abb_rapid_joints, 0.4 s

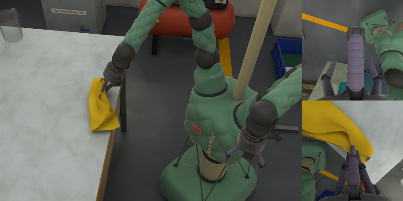R joints 9 4 10 115 -57 40 -15, 480 -371 921, 28 -30 -91, 64 -65 41, 9. L joints 3 -2 -9 119 -21 72 4, 369 302 1045, 0 0 -100, 0 -100 0, 102. Torso joints 95. Camera 1048 569 2027, -46 -50 -73, -77 64 4
T_ROB_R: MoveAbsJ [9.2,3.8,10.0,115.4,-57.0,40.2,-14.7], vmax, fine, tool0;
T_ROB_R: g_MoveTo 9.1;
T_ROB_L: MoveAbsJ [2.7,-1.6,-9.2,118.6,-21.1,72.3,3.8], vmax, fine, tool0;
T_ROB_L: g_MoveTo 102.0;
Set_torso [95.5];

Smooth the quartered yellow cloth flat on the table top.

T_ROB_R: MoveAbsJ [16.5,20.7,-0.6,92.7,-23.7,60.8,-51.1], vmax, fine, tool0;
T_ROB_R: g_MoveTo 7.1;
T_ROB_L: MoveAbsJ [2.7,-1.6,-9.2,118.7,-21.1,72.4,3.8], vmax, fine, tool0;
